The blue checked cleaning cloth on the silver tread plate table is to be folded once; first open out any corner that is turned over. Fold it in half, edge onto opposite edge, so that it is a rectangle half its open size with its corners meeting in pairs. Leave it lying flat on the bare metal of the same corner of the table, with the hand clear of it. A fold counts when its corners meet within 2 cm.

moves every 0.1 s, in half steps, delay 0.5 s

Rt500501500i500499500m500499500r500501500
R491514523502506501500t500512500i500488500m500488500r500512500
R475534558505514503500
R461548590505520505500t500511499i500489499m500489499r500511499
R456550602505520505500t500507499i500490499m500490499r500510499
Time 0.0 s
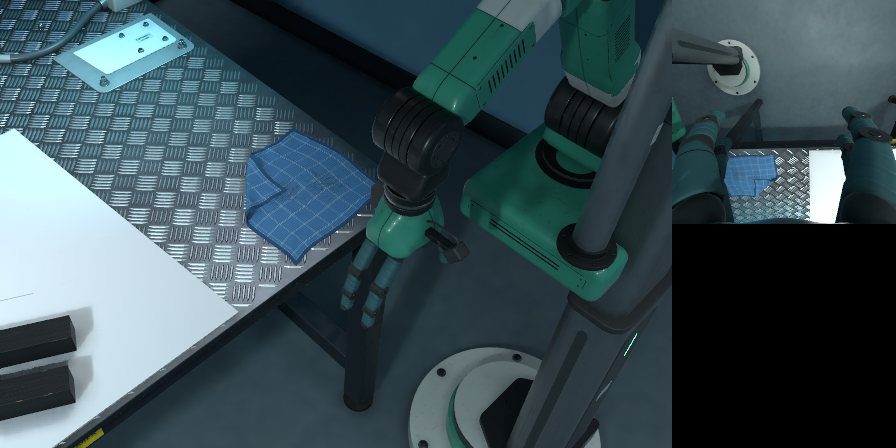C549 R524695401500600500428500431126t518426647i518574647m482574647r482426647e574606451

R456546604507520504500t500506500i500489500m500489500r500511500
R456544604507522504500t500505500i500488500m500488500r500512500
R455544606507522504500t500506500i500488500m500488500r500512500
R455544606508522506500t500507500i500488500m500488500r500512500
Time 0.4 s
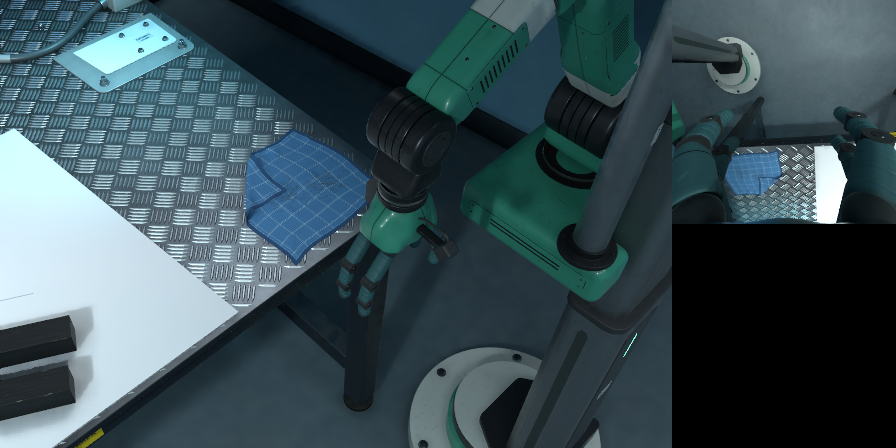C549 R521700407499600502424501435110t518437647i518563647m482563647r482437647e574606452

R456544604508522506500t500508500i500488500m500488500r500512500
R455546606508522506500t500508500i500488500m500488500r500512500
R455546606507522504500t500509500i500488500m500488500r500512500
R456544604507522504500t500509500i500488500m500488500r500512500
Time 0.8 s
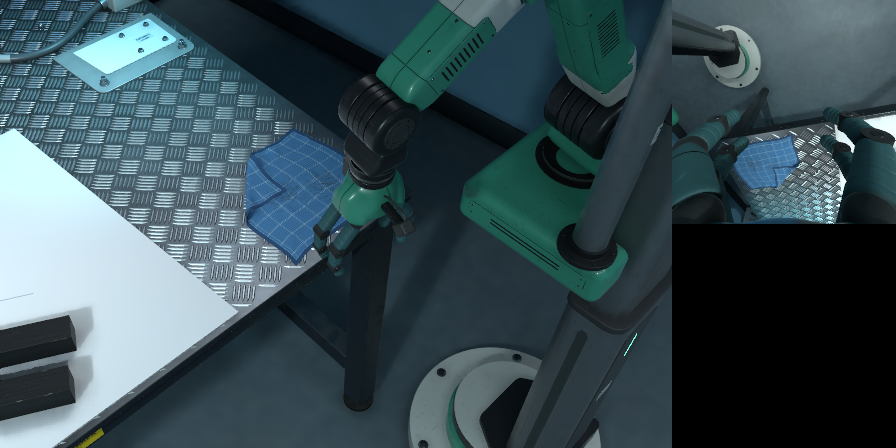C549 R513708427497600506416501446090t518444647i518550647m482550647r482450647e569606458

R456546604507522504500t500510500i500488500m500488500r500512500
R456546604508522506500t500512500i500488500m500488500r500512500
R454548604508522506500t500512500i500488500m500488500r500512500
R454550604510522506500t500512500i500495500m500495500r500505500
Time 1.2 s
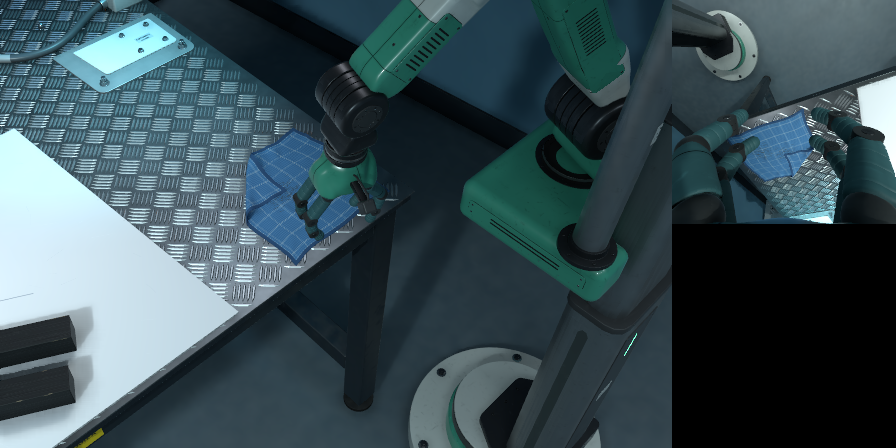C549 R504717448495599511409500459067t518454646i518537647m482537647r482463647e563608463

R456552602510522506500t500512500i500495500m500495500r500505500
R457556600508522506500t500512500
R460564595508522506500t500503499i500492498m500492498r500508498
R462574588507522504500t500509496i500482493m500482493r500518493
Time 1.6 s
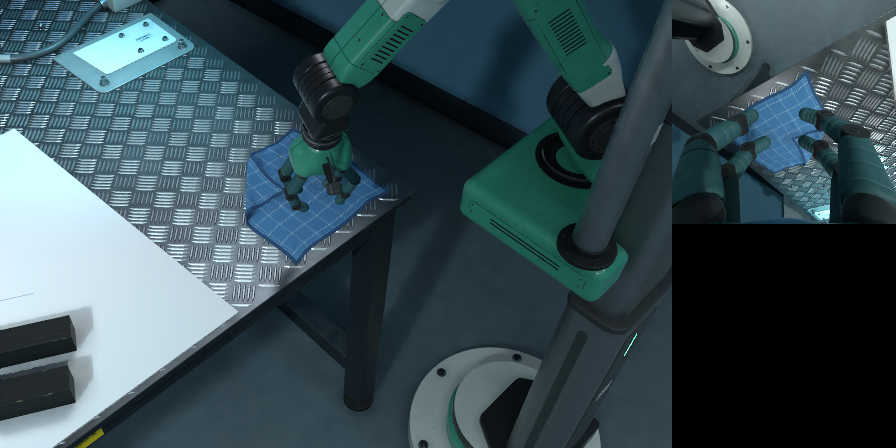C549 R496726468494599516404499473041t518467647i518523647m482523647r482477647e554612469

R472562561505518505500t500504499i500495498m500495498r500505498
R485532531t500511497i500490496m500490496r500510496
Rt500497502i500506503m500505503r500495503
Rt500497502i500509503m500508503r500492503
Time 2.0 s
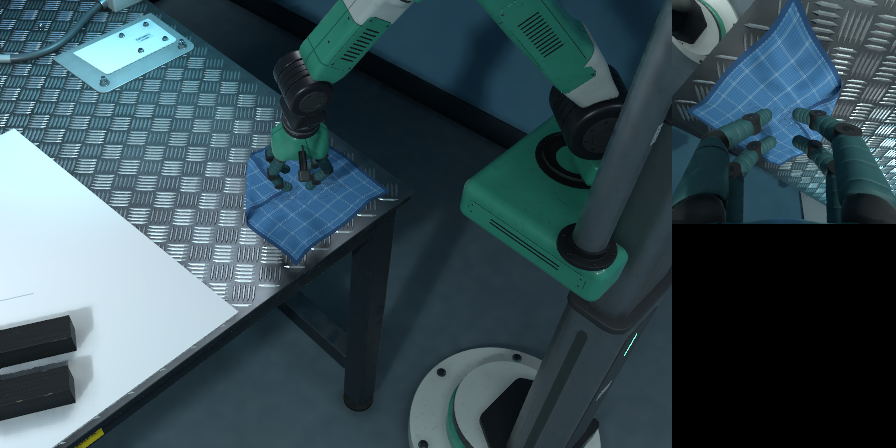C549 R488736488494597522401497487020t518481647i518517647m482517647r482483647e544618477

Rr500491503
R502502500t500496501i500509502m500509502r500491502
R504504501502500500500
R505506503501500498500
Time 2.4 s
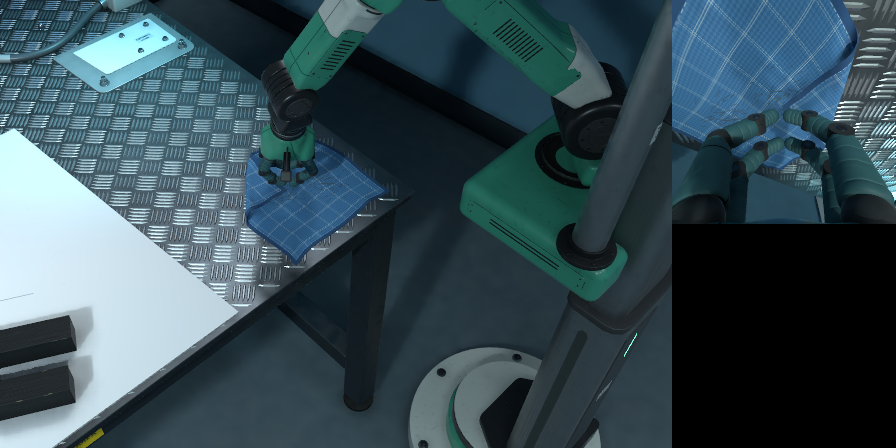C549 R483746498494597525400495497001t518489644i518506643m482507643r482493643e535627482

R505510505
R503512503
R502512501
R500512500
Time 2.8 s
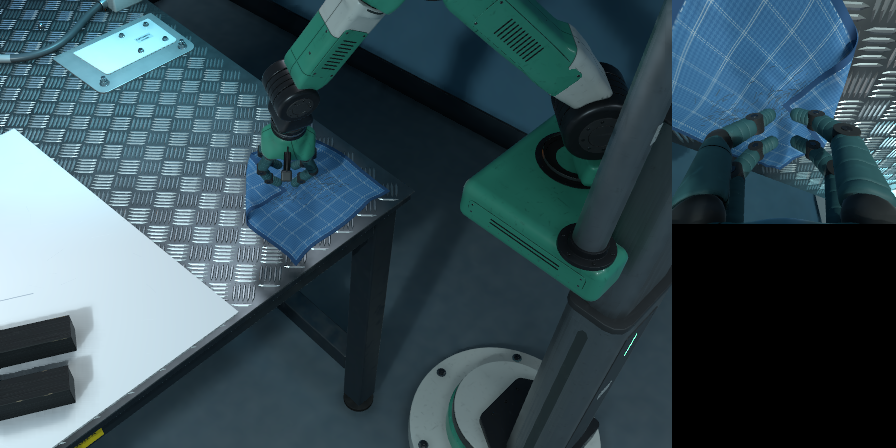C549 R483746498494597525400494497017t518483646i518516646m482516646r482484646e535627482

R500512500
R500514500
R500514500
R500514500
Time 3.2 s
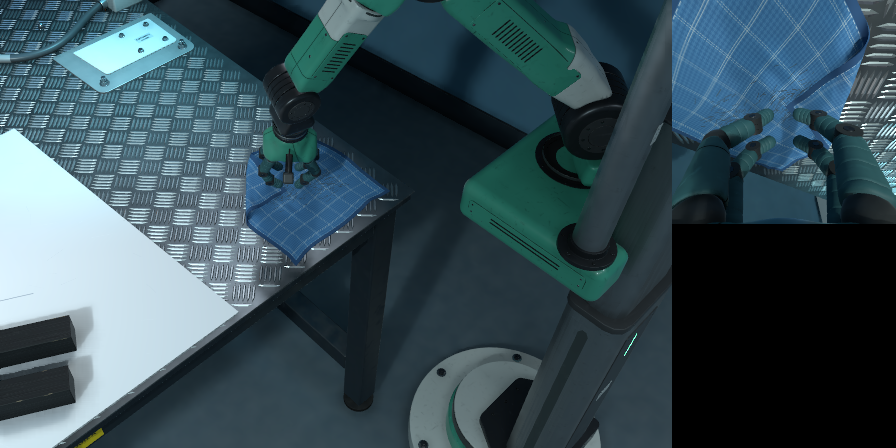C549 R484748499495596526400496497021t518482646i518518646m482518647r482482647e534627482

R500512500
R500500500
hold
Rt500499501
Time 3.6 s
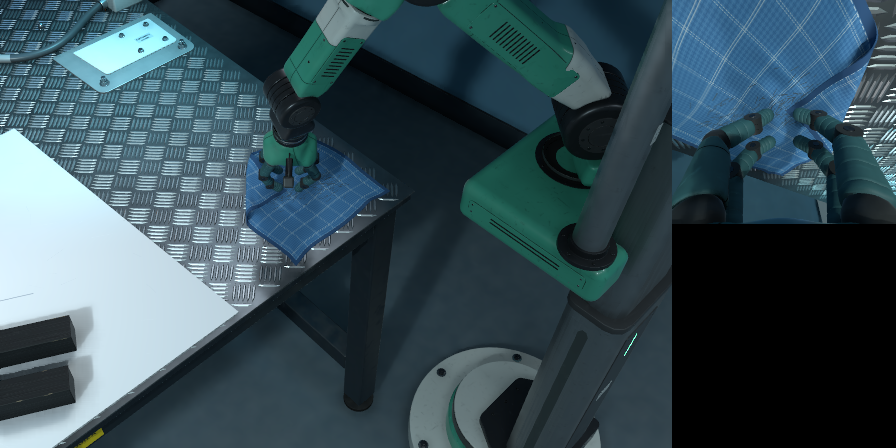C549 R484750499495596526400496497021t518482646i518518646m482518647r482482647e533629482

R500500500
hold
hold
R496500501t500490501i500509500m500508500r500492500
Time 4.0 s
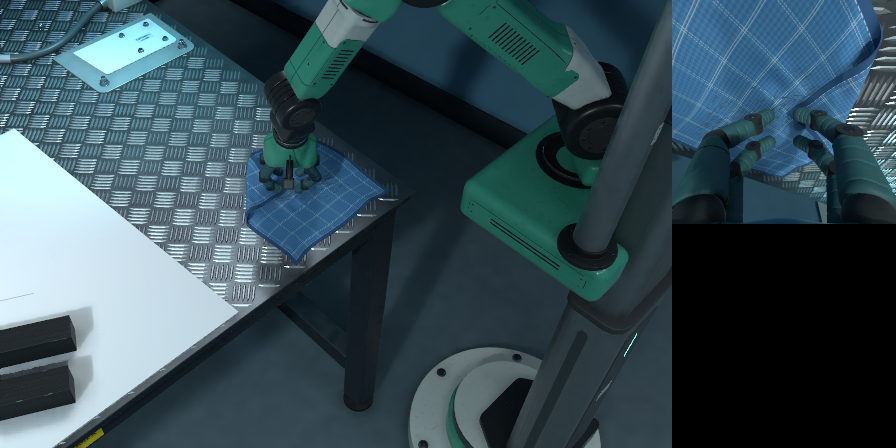C549 R484751499495597526400496497020t518482646i518518646m482518647r482482647e532629482

R488502501t501487501m500509500r500491500
R480504501501500498500m500507500r500493500
R477506500t501481499i500514500m500514500r500486500
R475506500500502498500t500487499i500507500m500507500r500493500
R475504500t500477498i500517500m500517500r500483500
R475504500t500487499i500507500m500507500r500492500
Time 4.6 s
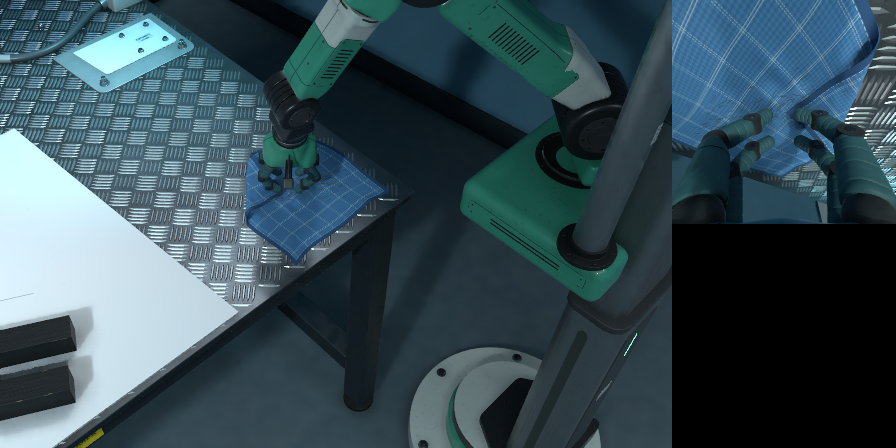C549 R484750499495596526400496497027t518478647i518521647m482521647r482479647e532629482

R475504500502500500500t500478498i500517500m500517500r500483500
R475502500t500488499i500510500m500509500r500491500
R475502500t500479497i500524499m500519499r500481499
R475504500t500501501i500515499m500508499r500492499
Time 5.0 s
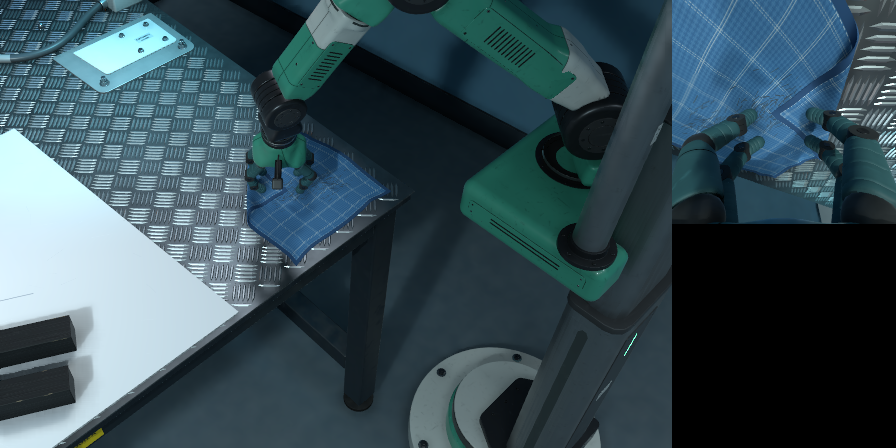C549 R479751499497597526400497498056t519461646i518533647m482533647r482467647e530632482

R473504501500500498500t500495502i500526497m500517499r500483499
R477502500t500493503i500527496m500518500r500482500
R485502500t500491502i500520497m500517500
Rt500494501i500504501r500491500
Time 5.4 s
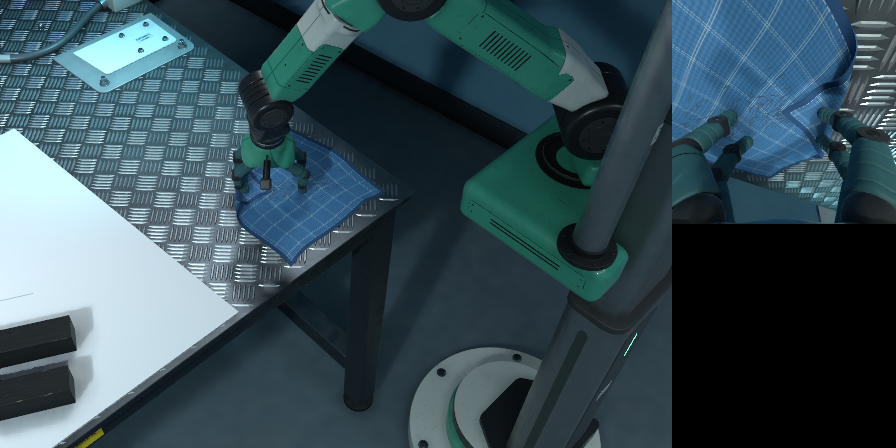C549 R475751499497596526400498498091t519440644i518547647m482548647r482452647e528635482

Rt500497500i500494503
Rt500500501i500493503
hold
Rt500503501
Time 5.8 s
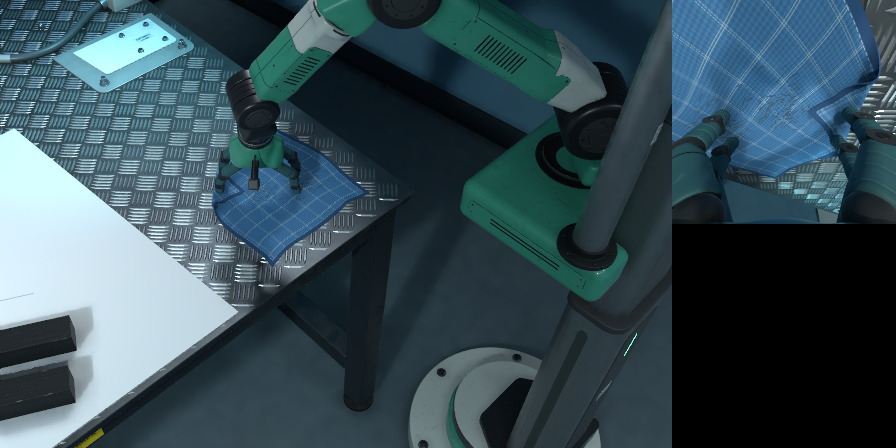C549 R470751499498597526400499498126t519429646i518578644m482568647r482431647e526638482

Ri500498501
R500500500500500500500
R500490500500500502500
R498478500t500504501i500496501m500498500r500502500
R496464501t500512500i500487500m500488500r500512500
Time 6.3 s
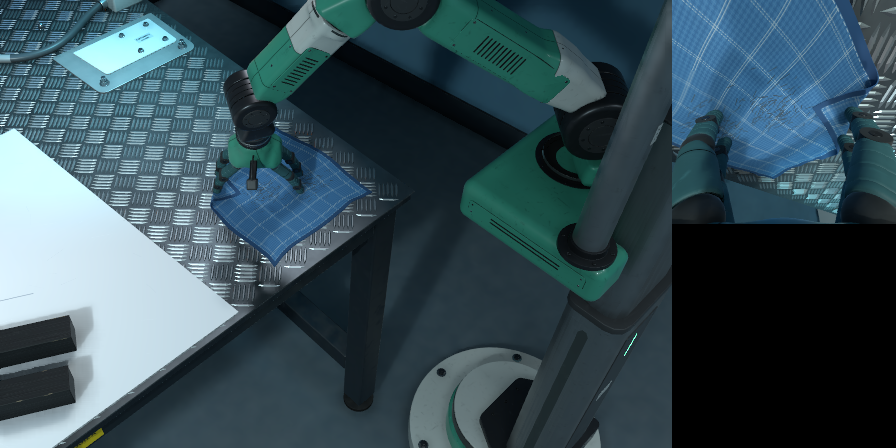C549 R470751499499597526400499498126t518424646i518575646m482574647r482426647e525638482

R492460500
R483466496499500504500t500510499i500490499m500489499r500510499
R472480495500502508500t500506499i500490499m500490499r500510499
R466496494500502508500t500506500i500489500m500489500r500511500
R464510495t500505500i500488500m500488500r500512500
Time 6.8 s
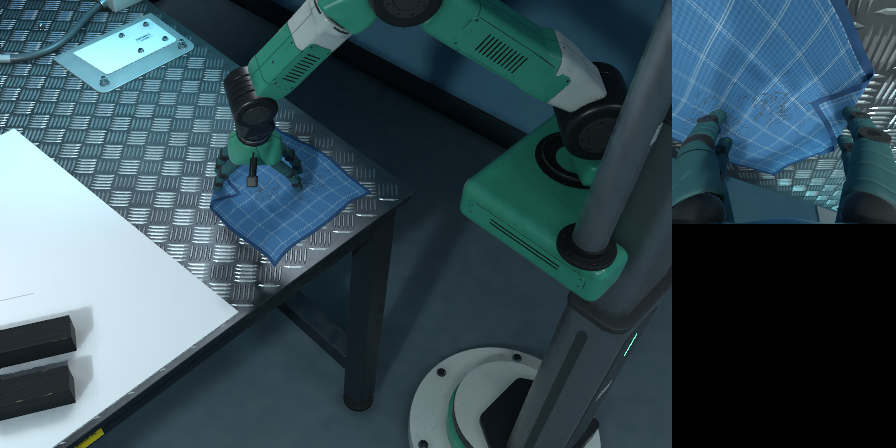C549 R470749499498596526400499498126t518428647i518572647m482573647r482428647e526637482

R474514494t500506500i500488500m500487500r500512500
R487508497t500507500i500488500m500488500r500512500
Rt500508500i500488500m500488500r500512500
Rt500509500i500488500m500488500r500512500
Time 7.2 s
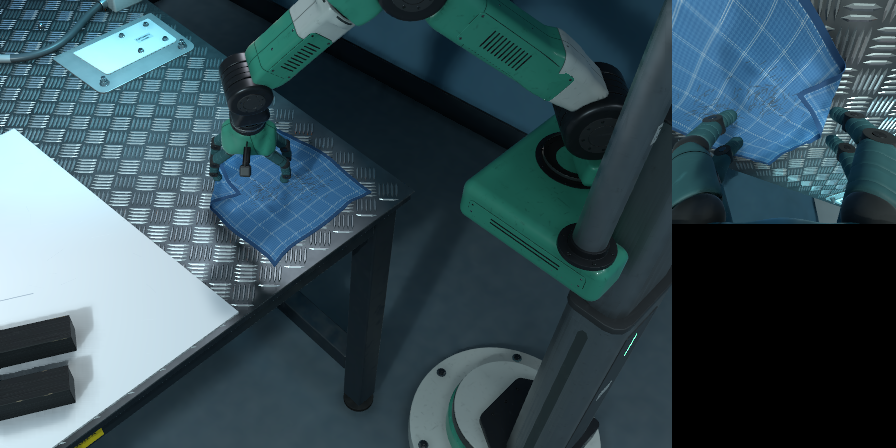C549 R466743498495596526400495499101t518441647i518557647m482557646r482442647e528634482

Rt500509500i500488500m500488500r500512500
Rt500509500i500488500m500488500r500512500
Rt500510500i500488500m500488500r500512500
Rt500512500i500488500m500488500r500512500
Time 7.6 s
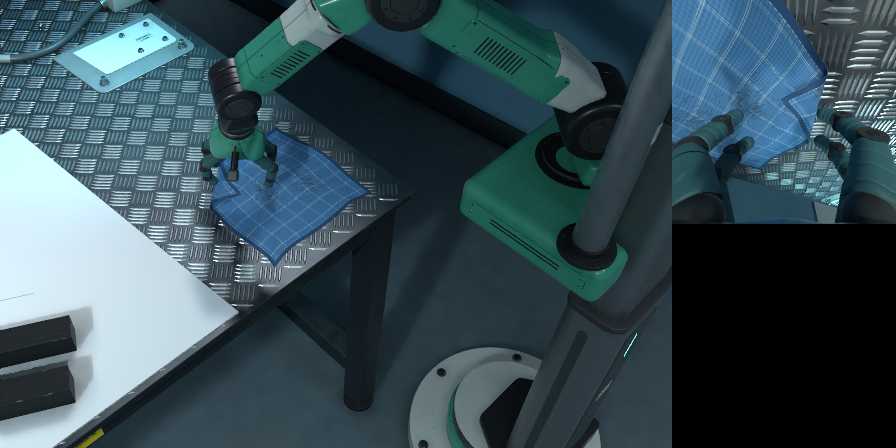C549 R462745497494596526400494499079t518448647i518543647m482543646r482456647e525638482

Rt500512500i500493500m500490500r500511500
Rt500512500i500495500m500495500r500505500
Rt500512500i500496500m500496500r500504500
Rt500502499i500496499m500496499r500504499
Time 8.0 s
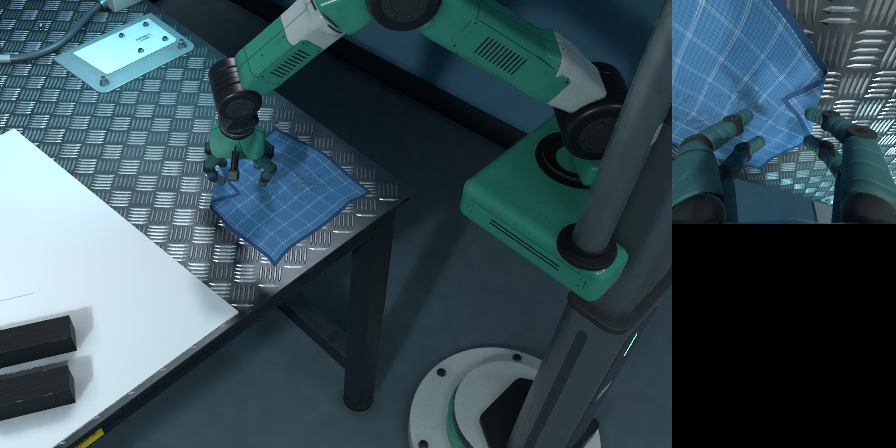C549 R462745498494596526400494499055t518459647i518530647m482530647r482470647e525638482

Rt500508497i500484495m500485495r500515495
Rt500503499i500496499m500497499r500504499
R500502500t500509498i500491497m500492497r500508497
R502506500500502498500t500501502i500508503m500508503r500492503
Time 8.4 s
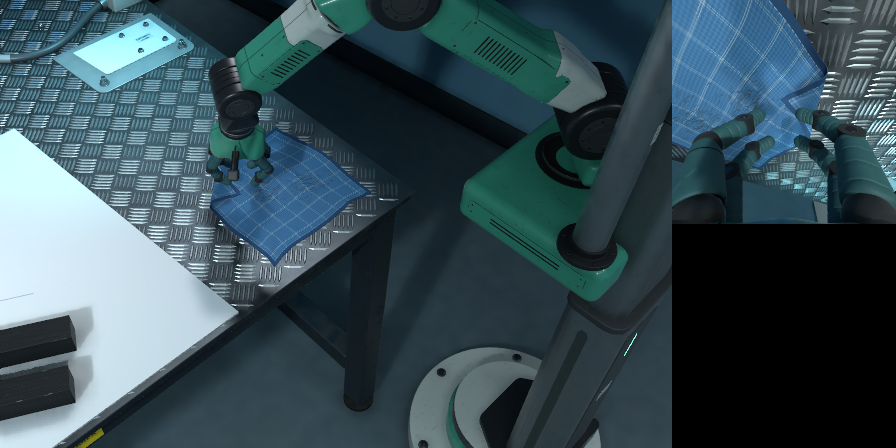C549 R462745498494596526400494499031t518474647i518520647m482519647r482481647e525638482

R502510500r500492502
R502512500
R502514500m500504501
R502514500
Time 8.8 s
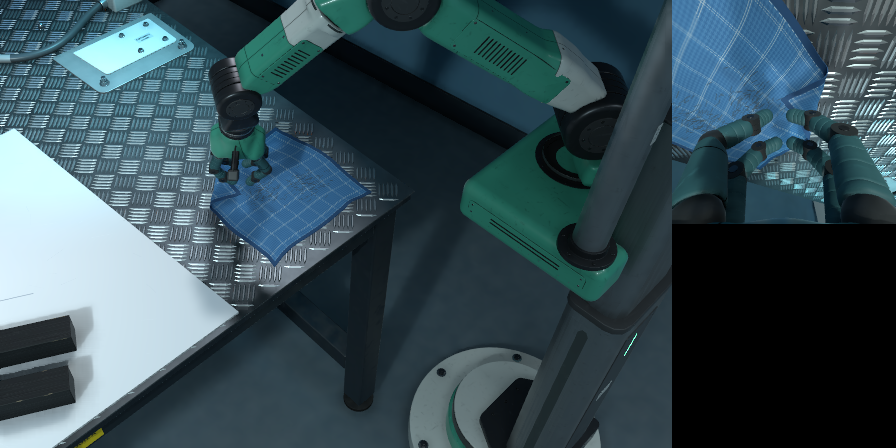C549 R462745498494596526400494499014t518481645i518511644m482511644r482490644e525638482

R500514500i500501500
R500512500
R500512500
R500512500
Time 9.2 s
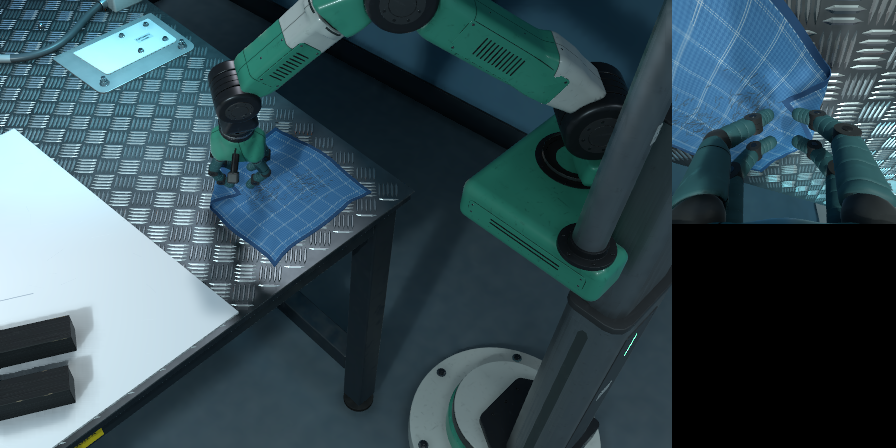C549 R462747497495596526400495500020t518482647i518517647m482517647r482482646e525639482

R500514500
R500514500
R500514500
R498500500
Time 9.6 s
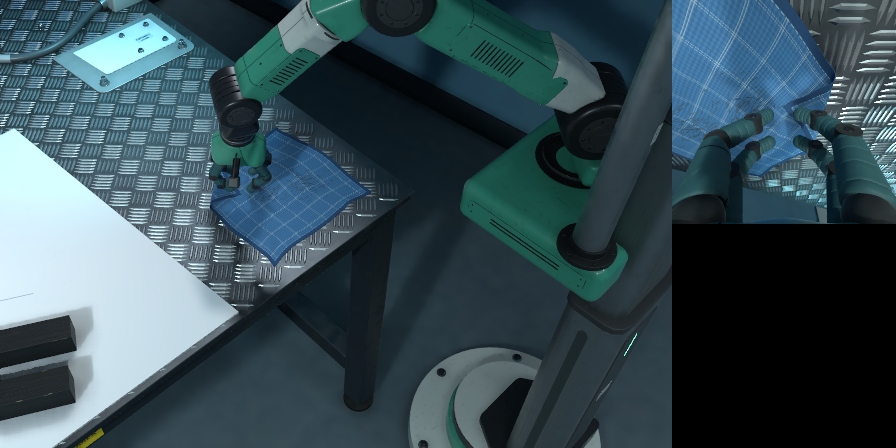C549 R462749497495596526400495500021t518481647i518518647m482518647r482481647e524640482

R498500500
hold
hold
hold
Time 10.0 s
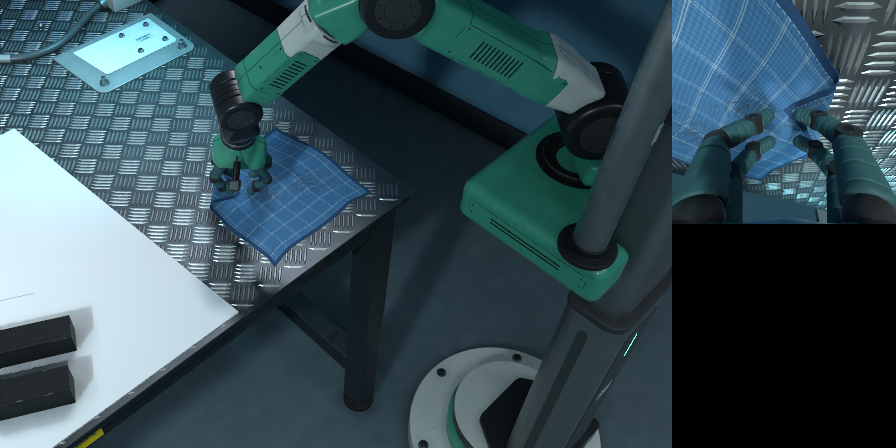C549 R462751497495596526400495499021t518482646i518519647m482518647r482481647e523641482

hold
Rt501499500
R500504500
Rt501498500i500501500m500501500r500499500
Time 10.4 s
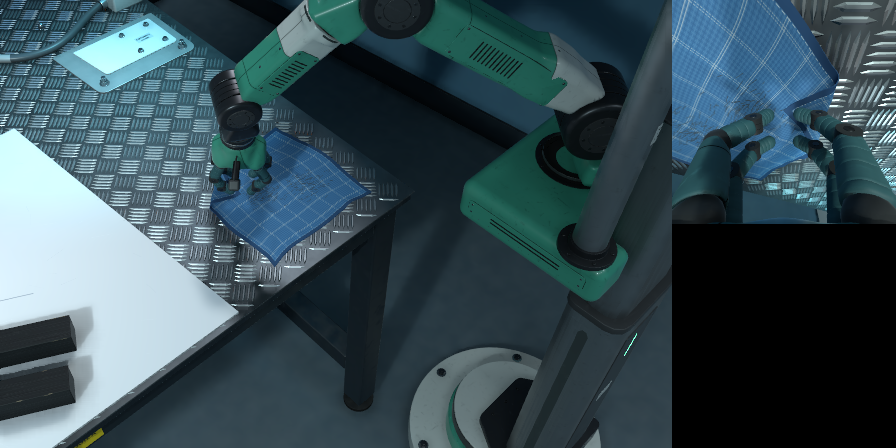C549 R462751497495596526400495500021t518482647i518519647m482518647r482481647e523641482

R494506501t500488500i500509500m500509500r500491500
R486506502501500498500t500489501i500505500m500506500r500495500
R480506501501500496500t500482501i500513500m500512500r500488500
R479506499t500481501m500509500r500491500
R478508502500500498500t500479500i500513500m500512500r500488500
R480508501500500498500t500477499i500512500m500512500r500488500
R480506501t500480499i500511500m500512500r500488500
R480506501t500477498i500515500m500512500r500488500
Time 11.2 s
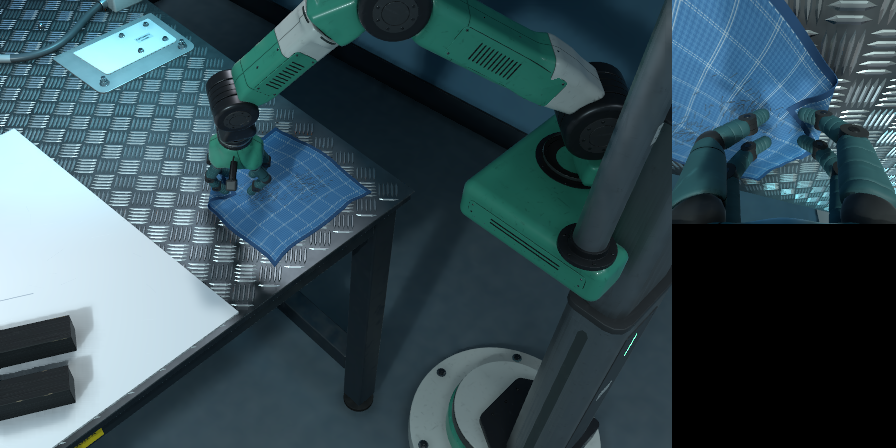C549 R461751498496596526400496500033t519475646i518524647m482524647r482476647e523642482

R477506500t500487499i500520500m500513500r500487500
R477506500t500493501i500525499m500515500r500485500
R477506500501500498500t500503502i500524498m500512500r500488500
R478506502t500492502i500531495m500520500r500480500
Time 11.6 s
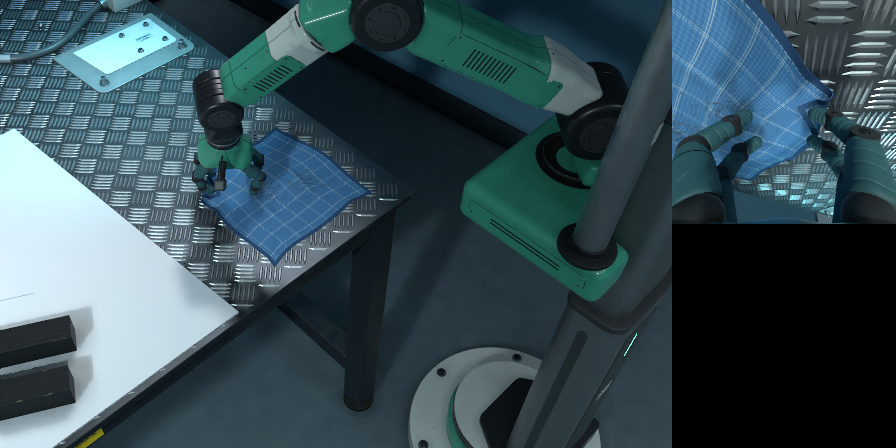C549 R457751498498597526400498499067t519453646i518536647m482537647r482463647e520647482

R482504501t500489501i500529493m500519499r500482500
Ri500523492r500485499
Rt500496500i500499501
Rt500501501i500488506
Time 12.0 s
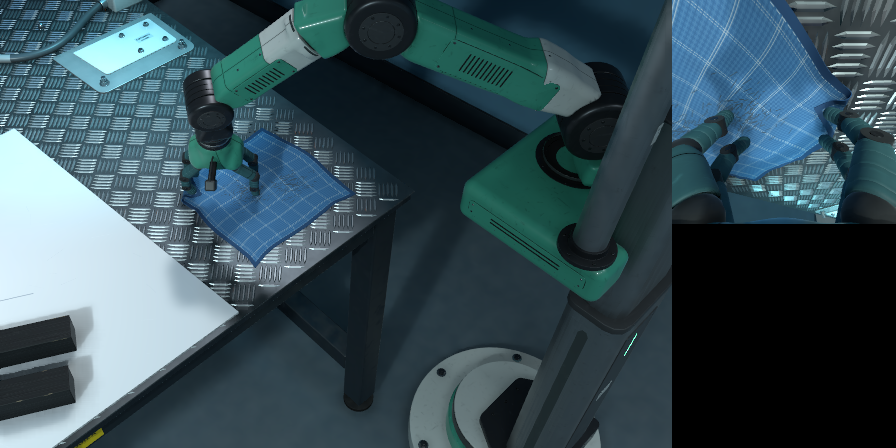C549 R453751498497597526400497499105t519436645i518556647m482553647r482447647e518650482

Rt500503501i500487507
Rt500504502i500492504
hold
Rt501505502
